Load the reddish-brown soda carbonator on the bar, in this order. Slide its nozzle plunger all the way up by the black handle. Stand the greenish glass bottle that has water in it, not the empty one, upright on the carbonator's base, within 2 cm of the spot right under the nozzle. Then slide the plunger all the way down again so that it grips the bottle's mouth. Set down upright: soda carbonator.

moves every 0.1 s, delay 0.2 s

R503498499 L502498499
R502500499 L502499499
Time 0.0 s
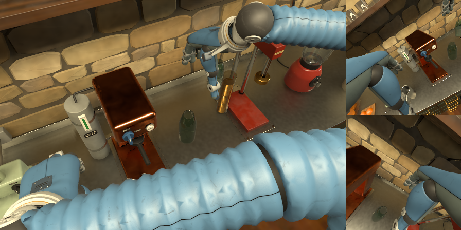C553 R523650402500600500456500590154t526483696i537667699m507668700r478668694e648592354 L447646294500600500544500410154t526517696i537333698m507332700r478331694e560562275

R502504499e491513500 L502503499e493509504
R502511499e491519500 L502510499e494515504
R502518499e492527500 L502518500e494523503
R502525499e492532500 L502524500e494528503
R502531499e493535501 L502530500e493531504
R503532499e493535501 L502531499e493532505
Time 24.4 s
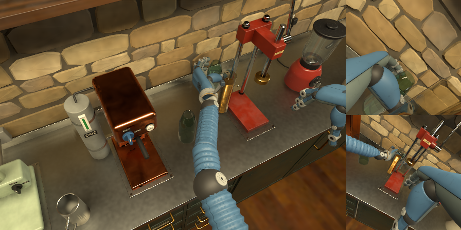C553 R633694381500600500456500590154t526483696i537667698m507668700r478668694e757643353 L558728495563520575576499435106t527491698i537359700m507359700r478358694e529693318

hold
hold
hold
hold
L503504497
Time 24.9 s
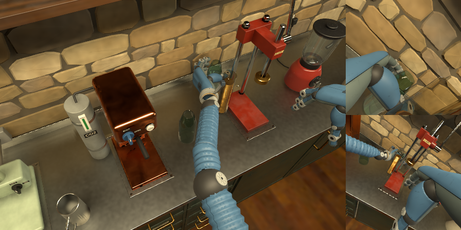C553 R633694381500600500456500590154t526483696i537667698m507668700r478668694e757643353 L559728495563520575576499435106t527491698i537359700m507359700r478358694e529692318

L505510497499500501500
L507518496498501502500
L506520496
L504522497498502502500
L502521497498502502500
L502519497498502502500
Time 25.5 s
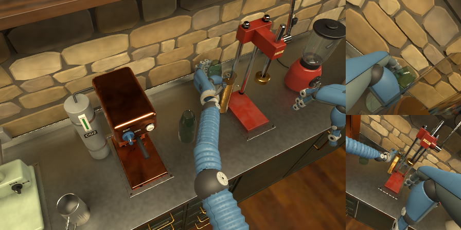C553 R633694381500600500456500590154t526483696i537667698m507668700r478668694e757643353 L561734495564523574576499435106t527491698i537359700m507359700r478358694e530695319

L501517497
L501510497499501501500
L500504497500500501500
hold
hold
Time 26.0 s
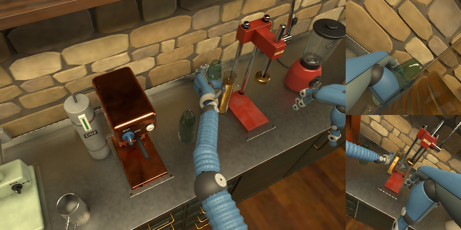C553 R633694381500600500456500590154t526483696i537667698m507668700r478668694e757643353 L561741494565526572574500433106t527491698i537359700m507359700r478358694e530700319

hold
hold
Lt500494500i500503500m500505500r500505500
hold
Lm500505500r500505500
Lt500495500i500503500m500505500r500505500
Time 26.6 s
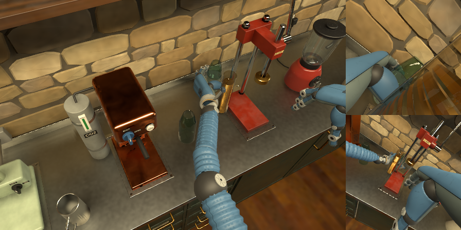C553 R633694381500600500456500590154t526483696i537667698m507668700r478668694e757643353 L561742494565526572574500433101t527488698i537361700m507362700r478361694e530699319

Lm500505500r500505500
Lt500496500i500503500m500505500r500505500
Lt500496500i500503500m500505500r500505500
Lt500496500i500503500m500505500r500505500
Lt500496500i500503500m500505500r500505500
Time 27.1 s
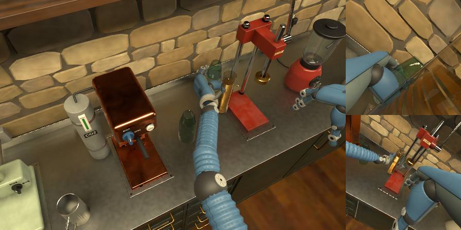C553 R633694381500600500456500590154t526483696i537667698m507668700r478668694e757643353 L561742494565526572574500433089t527482698i537365700m507369700r478369694e530699319

Lt499496500i500504500m500505500r500505500
Lt499496500m500505500r500505500
Lt500496500i501504500m500505500r500505500
Lt500496500i501505500m500505500r500505500
Lt500496500i500505500m500505500r500505500
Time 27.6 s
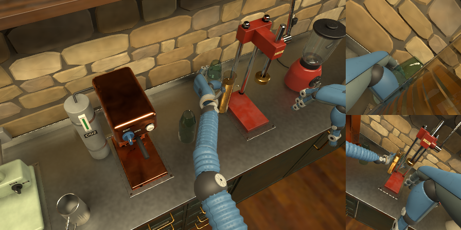C553 R633694381500600500456500590154t526483696i537667698m507668700r478668694e757643353 L561742494565526572574500433076t526476698i536370700m507377700r478376694e530699319

Lt500496500i500506500m500505500r500505500
Lt500496500i500506500m500505500r500505500
Lt500496500i500506500m500505500r500505500
Lt500496500i500506500m499505500r500505500
Lt500496500i500507500m499505500r500500499
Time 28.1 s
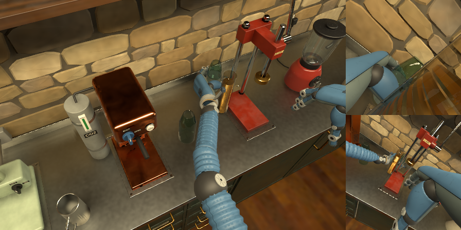C553 R633694381500600500456500590154t526483696i537667698m507668700r478668694e757643353 L561742494565526572574500433062t527470698i537379700m508385700r478384694e530699319

Lt500496500i500507500m500505500r500499500
Lt500496500i500507500m500505500
Lt500496500i500507500m500505500
Lt500496500i500507500m500505500
Lt500496500i500502499m500500499
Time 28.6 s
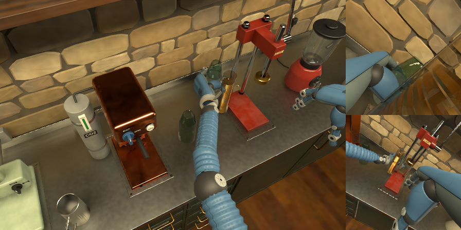C553 R633694381500600500456500590154t526483696i537667698m507668700r478668694e757643353 L561742494565526572574500433047t527464698i537389700m507393700r478384694e530699319

Lt500496500
Lt500493499i500506499m500503499r500502500
Lt501485497i500512498m500507499r500503499
Lt501479495i500516497m501510498r500504499
Li499513497
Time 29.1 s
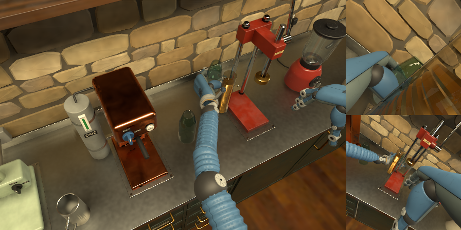C553 R633694381500600500456500590154t526483696i537667698m507668700r478668694e757643353 L561742494565526572574500433040t527460698i537394700m507395699r478385694e530699319

Lt501480495i499513497
L500497497r500503500
Lm500506498
hold
hold
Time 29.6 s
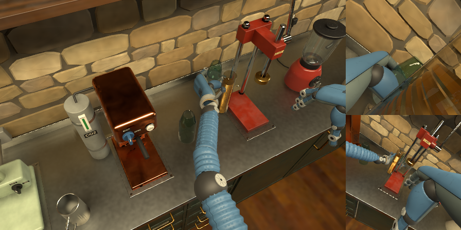C553 R633694381500600500456500590154t526483696i537667698m507668700r478668694e757643353 L561742494565526572574500433034t527458697i537397699m508398699r478387693e530699319

L499491497r500504499
L498484497
L496478496500499500500
L494474496500498500500
L495479496
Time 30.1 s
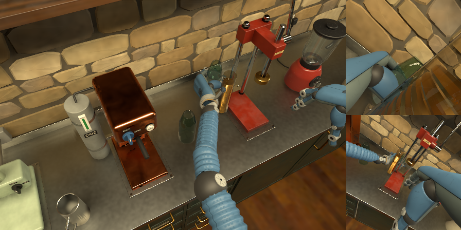C553 R633694381500600500456500590154t526483696i537667698m507668700r478668694e757643353 L561741494565525572574500433034t525458697i537397699m507399699r478388693e529698319

L497486497499499501500
hold
hold
Lt504480496i500511498
hold
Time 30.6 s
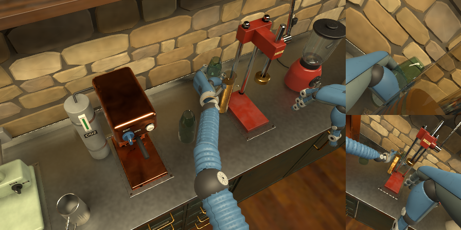C553 R633694381500600500456500590154t526483696i537667698m507668700r478668694e757643353 L560735494563525573576500434034t525458697i537397699m507399699r478388693e530693318

L499496497499500501500
hold
L498494496
L496488495499499501500
L492482493499497501500
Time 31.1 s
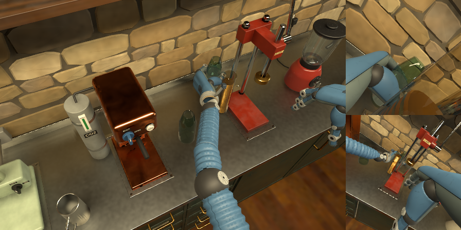C553 R633694381500600500456500590154t526483696i537667698m507668700r478668694e757643353 L560735494563526573575500434034t526458697i537397699m507399699r478388693e530692318

L488475490499495501500
L483471486499493501500e513462498
L477466481498490501500e517450495
L469462476498486501500e522442493
L461458472498483501500e530436489
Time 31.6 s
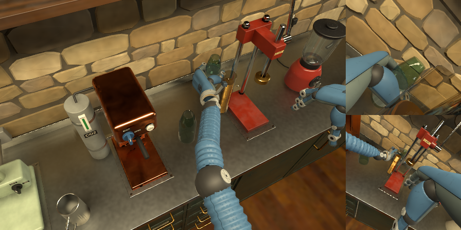C553 R633694381500600500456500590154t526483696i537667698m507668700r478668694e757643353 L556729492559525577579500439034t526458697i537397699m507399699r478388693e530679316

L456456468497481501500e535435487
L453456465497481501500e536439485
L452455463498481502500e535445484
L451457461498482502500t505480496e531452483
L451460460498484502500e525458482
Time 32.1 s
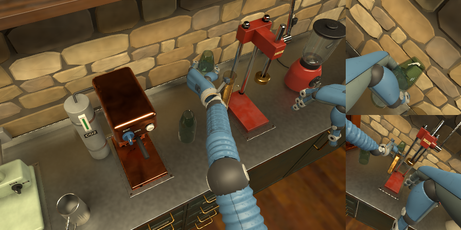C553 R633694381501600500456501590154t526483696i537667698m507668700r478668694e757643353 L541713482540525588591499459034t526458697i537397699m507399699r478388693e539653308

L450464459498485502500e518464481
L449469457498486501500e512469481
L448474455499486501500e508473481
L448479454499487501500e504477482
L449483452499487501500e501480482
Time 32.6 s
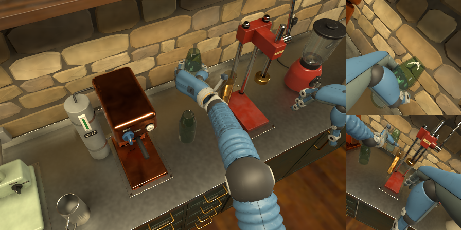C553 R633694381501600500456501590154t526483696i537667698m507668700r478668694e757643353 L521700467521526594598500479034t527458697i537397699m507399699r478388693e544636298

L450488449499487501500e499481482
L453494445499487501500e498482482
L460500440499488502500e498483482
L468506437499489502500e499485483
L476512434499490502500e498486483
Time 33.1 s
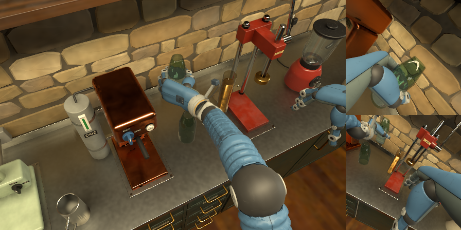C553 R633694381500600500456501590154t526483696i537667698m507668700r478668694e757643353 L501695449504525597600501496034t527458697i537397699m507399699r478388693e543626289

L483517433499491502500e497488485
L488522433499494502500e494490486
L492527434499496502500e489494487
L492531435e483497487
L492535436499500500500e476501487
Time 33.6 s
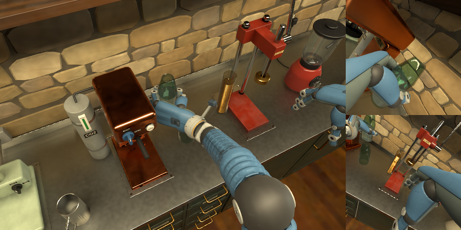C553 R633694381500600500456501590154t526483696i537667698m507668700r478668694e757643353 L492701423491525597600504508034t527458697i537397699m507399699r478388693e541619280

L489537438499502499500e468504486
L485538440499504498500e459507484
L479537444499505497500e453510482
L474534450498506497500e449513479
L468529457498507497500e449515476
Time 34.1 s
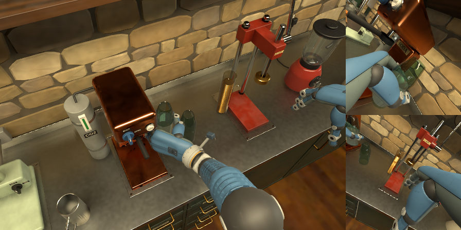C553 R633694381500600500456500590154t526483696i537667698m507668700r478668694e757643353 L488715400492524597600504507034t527458697i537397699m507399699r478388693e529620273

L462524465498507498500e450516474
L459519471498506498500e454516474
L459514476498506498500e459516474
L464512480498505499500e466515478
L471512484e473515485
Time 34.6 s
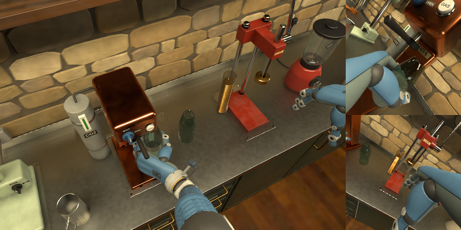C553 R633694381500600500456500590154t526483696i537667698m507668700r478668694e757644353 L475726386502525597600502497034t527458697i537397699m507399699r478388693e509625263

L481513488498502500500e481514494
L489511492e489512502
L496508496e496509508
L499506498e499507510
L501503499498499500500e502505510
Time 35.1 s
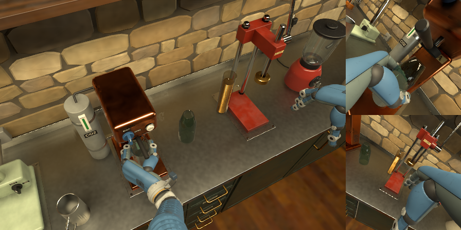C553 R632694381500600500456500590154t526483696i537667698m507668700r478668694e757643353 L466732381507525596600501492034t527458697i537397699m507399699r478388693e500630258

L501501499e502504508
L501499499498499499500e503502506
Le501502505
hold
hold
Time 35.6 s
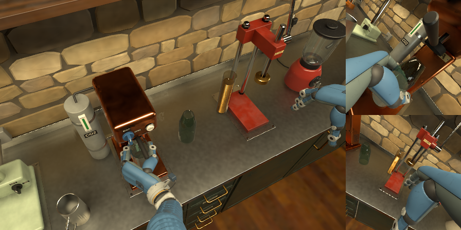C553 R633694381501600500456500590154t526483696i537667698m507668700r478668694e757643353 L465734381506526596600500494034t527458697i537397699m507399699r478388693e500631259

L501498499500501500500t502485497i500508498m500503499r501503499
Lt501495499i500503499m500501499r500501500
Lt500501500i500499500m500499500r500499500
Lt500502500i500497500m500498500r500498500
Lt500502500i500496500m500497500r500496500
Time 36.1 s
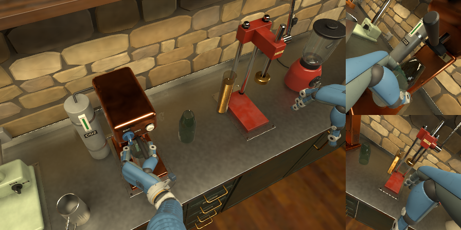C553 R633694381501600500456500590154t526483696i537667698m507668700r478668694e757643353 L466734381507525596600500493035t527459697i537397699m507399699r478388693e499631259

Lt501503500i500496500m500496500r500495500
Lt500514501i500486501m500484500r500488500
Lt500522501i500479501m500478501r500483500
Lt500525500i500474500m500471500r500478500
Lt500515500i500482500m500481500r500486500
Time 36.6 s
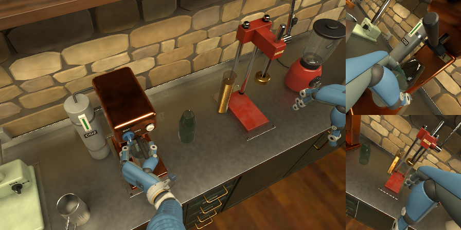C553 R633694381501600500456500590154t526483696i537667698m507668700r478668694e757643353 L466734381507526596600500493057t527469698i537385700m507387699r478378693e500631258

Lt500505500m500489500r500495500
hold
Lt500499500
hold
L501498497
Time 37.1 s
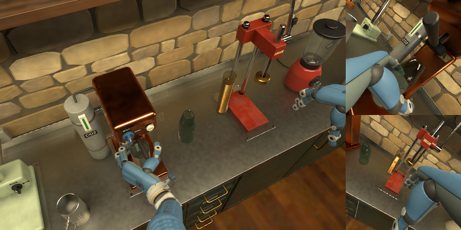C553 R633694381501600500456500590154t526483696i537667698m507668700r478668694e757643353 L466734381507526596600500493098t526487698i537363700m507363700r478362694e500631258

L501498489
L500497478
L499496464e495495481
L498493453e493493471
L497488445501501504500
L495482442502501508500
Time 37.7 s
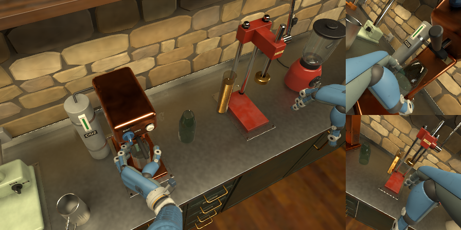C553 R633694381500600500456500590154t526483696i537667698m507668700r478668694e757643353 L465734372506526596600500493098t527487698i537363700m507363700r478362694e499629252

L495477446504502515500
L497473453505504519500
L500472462506505523500
L503471470506505524500
L506471476506505524500
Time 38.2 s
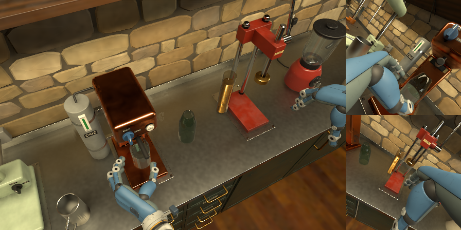C553 R633694381500600500456500590154t526483696i537667698m507668700r478668694e757643353 L463725352505524597598519491098t527487698i537363700m507363700r478362694e496626239

L508472481506505524500
L510473485506505524500
L510474487507505524500
L510475489507505524500
L510476490507505524500
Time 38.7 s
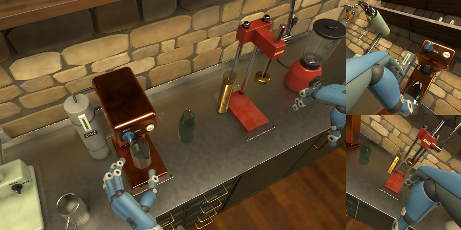C553 R633694381501600500456500590154t526483696i537667698m507668700r478668694e757643353 L465715344504519598586550487098t527487698i537363700m507363700r478362694e496626239

L510477491507506524500e497509518
L510477492506505525500e498508517
L510476493506505525500e494509507
L509476495507505525500e488510494
L509476496507505524500e483512485
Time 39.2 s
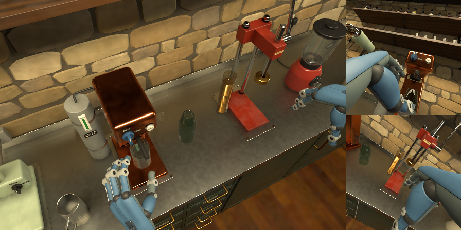C553 R633694381501600500456500590154t526483696i537667698m507668700r478668694e757643353 L469706340505513599563576487098t527487698i537363700m507363700r478362694e496627243

L509477497507505524500e482513481
L509479498507505524500e481513481
L510482500507504524500e481515482
L512487503507504524500e479519485
L513493506507504524500e478523488
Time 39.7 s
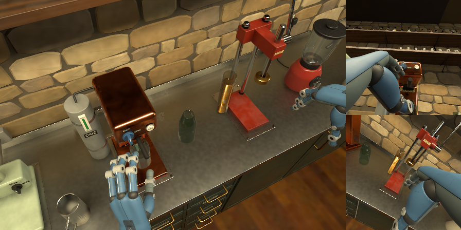C553 R633694381500600500456500590154t526483696i537667698m507668700r478668694e757643353 L472698340508506599534594491098t527487698i537363700m507363700r478362694e491630236

L513500509507504522500e476527491
L513506512506504520500e475530494
L512509516504503515500e476530493
L510508518503502511500e478528493
L507505514e485521494
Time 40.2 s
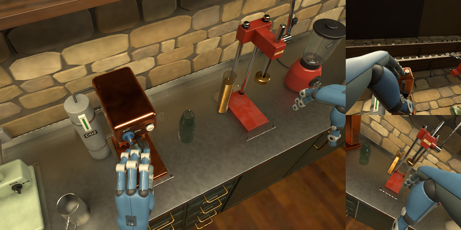C553 R632694381500600500456500590154t526483696i537667698m507668700r478668694e757643353 L477698343511501599505600499098t527487698i537363700m507363700r478362694e482639232

hold
hold
hold
hold
L501498500
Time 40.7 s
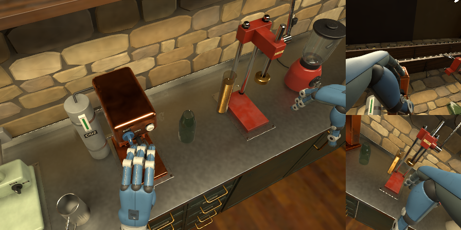C553 R632694381501600500456500590154t526483696i537667698m507668700r478668694e757644353 L478699347512499599500600500098t527487698i537363700m507363700r478362694e479644229

hold
hold
L502498501
L503498501
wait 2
L502498500
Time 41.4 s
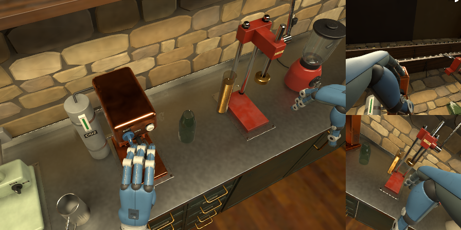C553 R632694381501600500456500590154t526483696i537667698m507668700r478668694e757644353 L479699348512500599500600500098t527487698i537363700m507363700r478362694e479644230

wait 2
L501506500e491513497
L501513499e484522491
L501520499e481528491
L501522498e480531490
L501523498e481533489
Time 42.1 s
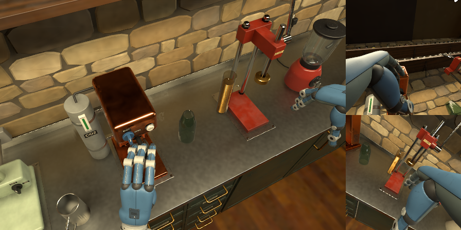C553 R633694381500600500456500590154t526483696i537667698m507668700r478668694e757643353 L479702348512500599500600500098t527487698i537363700m507363700r478362694e476648227

L501524498m500504499e483531493
L501525499m500505499
L501525498m500506499
L501523498m500507499
L501521498m499507499
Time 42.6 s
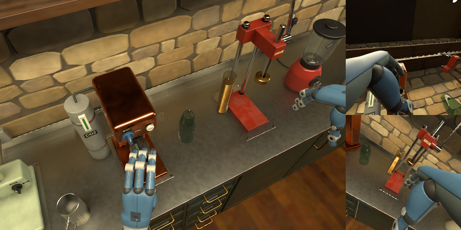C553 R632694381500600500456500590154t526483696i537667698m507668700r478668694e757643353 L479711348512499599500600501100t527487698i537363700m507359700r478362694e470659225

L501514498m499508499
hold
Lm500511499
Lm500514499
Lm501515499
